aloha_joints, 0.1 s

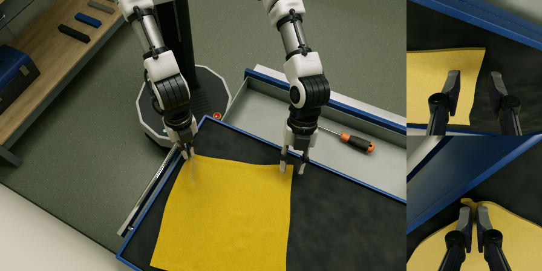R joints 122 -17 68 10 -42 1, 708 -91 1002, 21 1 -98, -13 99 -1, 4. L joints 104 -5 33 12 -48 -25, 832 156 1001, 38 -17 -91, 41 91 0, 32. Torso joints 700. Camera 1087 -117 1766, -47 9 -88, 28 96 -5
[1.822, -0.085, 0.576, 0.207, -0.846, -0.442, 0.33, 2.134, -0.297, 1.180, 0.173, -0.729, 0.022, 0.05, 0.700]

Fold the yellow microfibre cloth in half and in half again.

[1.824, -0.087, 0.586, 0.208, -0.839, -0.443, 0.33, 2.134, -0.297, 1.180, 0.173, -0.729, 0.020, 0.00, 0.700]
